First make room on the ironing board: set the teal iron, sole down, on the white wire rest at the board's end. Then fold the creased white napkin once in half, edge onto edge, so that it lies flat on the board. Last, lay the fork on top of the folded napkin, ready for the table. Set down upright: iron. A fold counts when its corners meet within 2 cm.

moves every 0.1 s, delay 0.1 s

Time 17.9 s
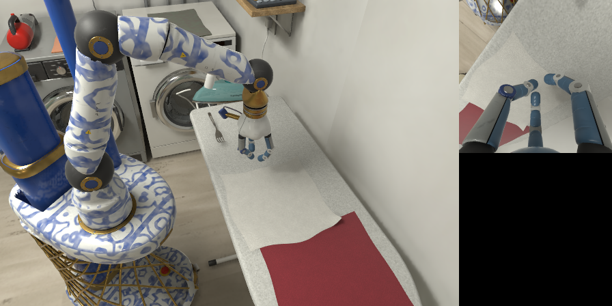C543 R519656406501600502587498550017t500496646i521512646m481511646e443563393

R505521463498513501500i496498500m504498500
R504527473498508501500i496498500m504498500
R502527486498504500500i496498500m504497500
R501521495i496497500m504497500
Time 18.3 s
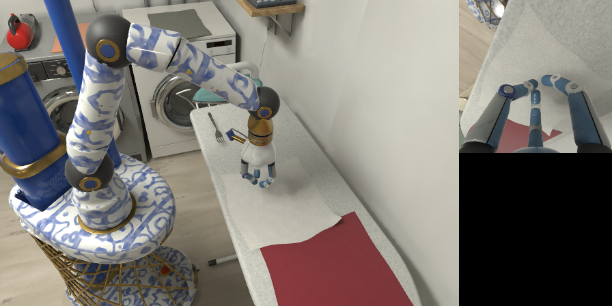C543 R521666394500600500593500538011t500496646i516510647m485509647e448565392

R500510500i496497500m504497500
R500503500i496497500m504498500
Ri496498500m504498500
Ri496498500m505498500
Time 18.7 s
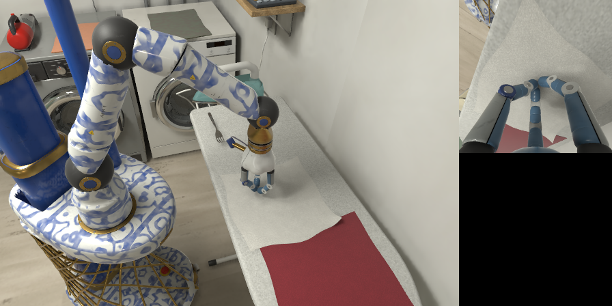C543 R521669394500600500593500538004t500496646i511506647m489506647e450566393

Ri495498500m505497500
R500502500i495497499m505497499
R500504500i495497499m506497499
R500506500t500503498i495497497m506496496
